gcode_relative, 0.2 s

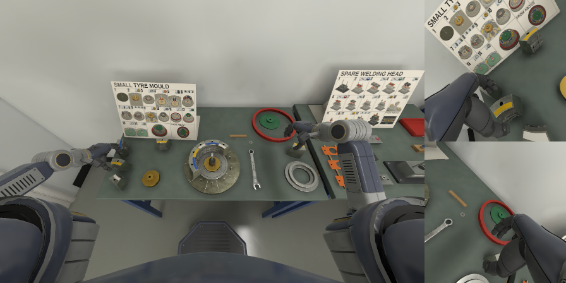R 469 -343 172, 0 0 -100, 98 18 0, 54, tips 15 12 124, 23 81 126, 6 81 125, -10 40 66, -21 39 59. L 417 450 91, 0 0 -100, -99 13 0, 72, tips 15 -3 124, 24 -90 125, 6 -91 125, -10 -40 66, -21 -39 59. Base. Head 0 56. Camera 104 0 705, 56 0 -83, 0 -100 0

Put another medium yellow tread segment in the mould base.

T2 G91 G1 X1.0 Y-1.2 Z-22.0 A0.0 B-0.4 C0.5 S48.3
T2 M100 (thumb) 0.0 -8.1 0.0
T2 M100 (index) 0.0 9.2 0.0
T2 M100 (middle) 0.0 8.0 0.0
